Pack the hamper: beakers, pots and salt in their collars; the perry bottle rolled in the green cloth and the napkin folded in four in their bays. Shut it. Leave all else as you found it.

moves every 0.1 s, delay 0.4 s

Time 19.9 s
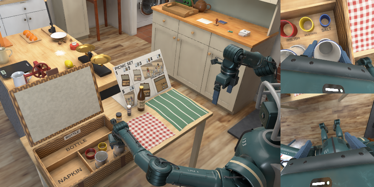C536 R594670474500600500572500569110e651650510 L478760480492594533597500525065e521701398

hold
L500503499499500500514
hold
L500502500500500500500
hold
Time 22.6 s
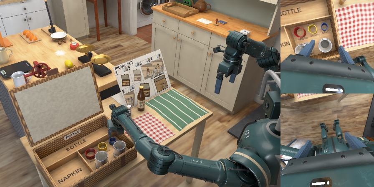C536 R594654474500600500572500569110e650634509 L478733480492594533597500525079e522679398

R500481500e500480501 L500481500e500480500
R500480500e500480501 L500480500e500480500
R500480500e500480501 L500480500e500480500
R500480500e500480500 L500480500e500480500
R500479500e500480499 L500480500e500480500
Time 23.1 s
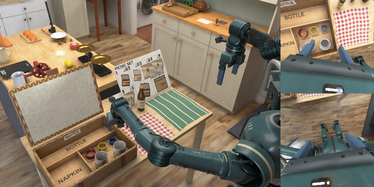C536 R594644474500600500572500569110e650625509 L478723480492594533597500525079e522670398

R500480500e500480500 L500480500e500480500
R500480500e500480500 L500479500e500480500
R500480500e500480500 L500480500e500480500
R500481500e500480501 L500481500e500480500
R500483500e500480502 L500483500e500480500
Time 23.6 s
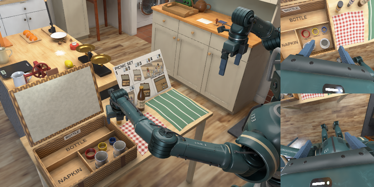C536 R594633474500600500572500569110e650614509 L478712480492594533597500525079e522659398

R500486500e501481503 L500487500e500482500
R500491500e501488502 L500492500e500488500
L500496500
hold
L500499500
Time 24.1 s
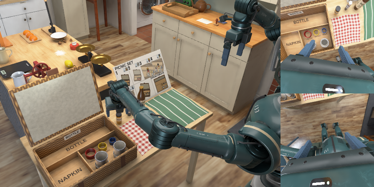C536 R594622474500600500572500569110e650603509 L478701480492594533597500525079e522648398

hold
hold
B501501497
B505503489
B512505478
B518508467
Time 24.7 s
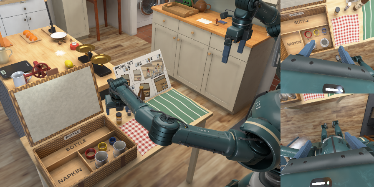C536 R594620474500600500572500569110e651600510 L478699480492594533597500525079e522645398

B523511456
B528513447
B532514439
B536515433
B538516428
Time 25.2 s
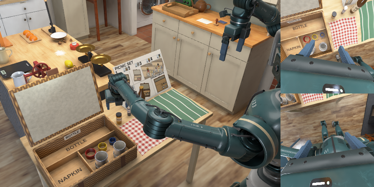C536 R593620479500600500576500565110e651600511 L477698492494594534598500519079e516645407

B540516426
B540516425
B540516425
B538516428
B535515433
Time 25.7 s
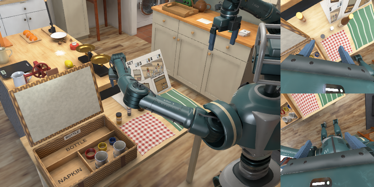C536 R589620502500600500591500542110e655600518 L481699546503594534600500491079e495645459

B532514439
B528512446
B524511455
B518509465
B512506476
